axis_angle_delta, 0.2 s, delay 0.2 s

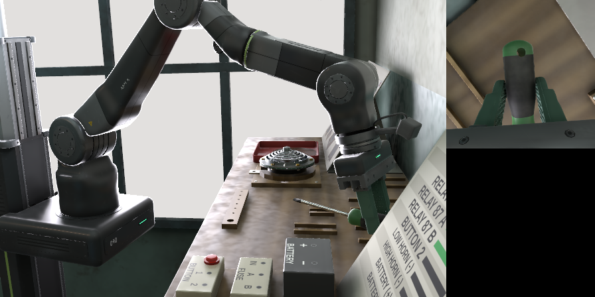R 758 -164 71, 26 -2 -97, -31 -95 -6, 33. Base. Camera 818 -948 378, -37 90 -23, 93 38 -4

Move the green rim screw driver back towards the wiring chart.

position: 4.7 -1.1 -2.8; rotation: -0.31 -0.24 0.92 28.9; gripper: 2.3
base: 0.0 0.0 0.0
